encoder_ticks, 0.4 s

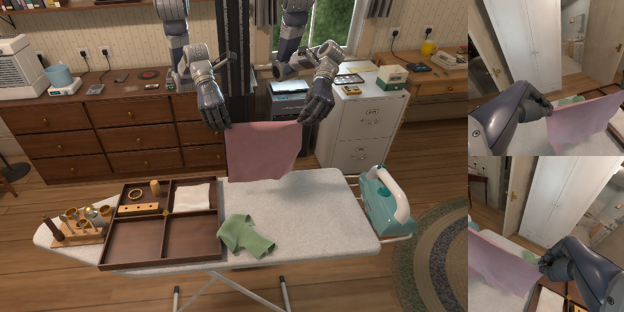R joints -1 -7 -19 130 -4 -71 20, 405 -67 1178, 20 27 -94, 98 3 22, 0, tips 16 42 125, 24 50 125, 4 46 125, -13 47 121, -28 49 109. L joints -2 -11 23 126 46 -72 -7, 405 167 1179, 20 -54 -82, -97 -3 -22, 0, tips 14 -44 125, 23 -50 126, 4 -52 126, -13 -47 121, -27 -49 110. Torso joints 841. Base. Camera 1123 -77 1649, -77 3 -64, 8 100 -5
2036,1966,1827,3522,2001,1239,2278,0,16,42,125,24,50,125,4,46,125,-13,47,121,-28,49,109,2030,1918,2308,3477,2576,1225,1973,0,14,-44,125,23,-50,126,4,-52,126,-13,-47,121,-27,-49,110,841,0,0,2048

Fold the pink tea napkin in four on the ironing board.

2033,1965,1823,3524,1985,1238,2284,0,17,59,117,20,38,120,4,41,122,-13,48,121,-28,50,109,2030,1913,2306,3479,2572,1232,1977,0,17,-66,117,20,-40,121,4,-46,123,-13,-47,121,-28,-50,110,841,0,0,2048
